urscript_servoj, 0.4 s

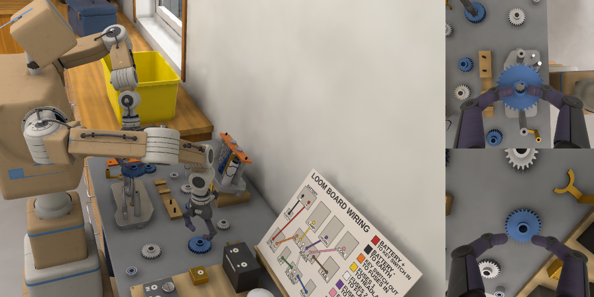R joints 99 32 -131 83 -54 12 -154, 434 -328 906, 0 1 -100, 45 -90 -1, 36, tips 0 -27 130, 0 26 130. L joints 110 -5 -108 104 -46 10 -156, 282 -69 1035, -5 -34 -94, -100 0 5, 19, tips 0 19 131, 0 -17 130. Torso joints 588. Base. Camera 51 -1301 1865, 36 78 -51, 92 -38 7
servoj([1.7274, 0.5557, -2.2923, 1.4512, -0.9377, 0.2015, -2.6891]) # right
rq_move(182) # right
set_thumb([0.000, -0.027, 0.130]) # right
set_index([0.000, 0.026, 0.130]) # right
servoj([1.9251, -0.0841, -1.8827, 1.8213, -0.8071, 0.1692, -2.7244]) # left
rq_move(216) # left
set_thumb([0.000, 0.019, 0.131]) # left
set_index([0.000, -0.017, 0.130]) # left
set_torso([0.588])
set_base([0.000, 0.000, 0.0000])

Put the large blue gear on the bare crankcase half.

servoj([1.6801, 0.5353, -2.3048, 1.3814, -0.9132, 0.2004, -2.7040]) # right
rq_move(183) # right
set_thumb([0.000, -0.028, 0.130]) # right
set_index([0.000, 0.025, 0.130]) # right
servoj([1.8979, -0.1111, -1.8952, 1.8117, -0.7914, 0.1485, -2.7451]) # left
rq_move(246) # left
set_thumb([0.000, 0.004, 0.121]) # left
set_index([0.000, 0.004, 0.116]) # left
set_base([0.000, 0.000, 0.0001])
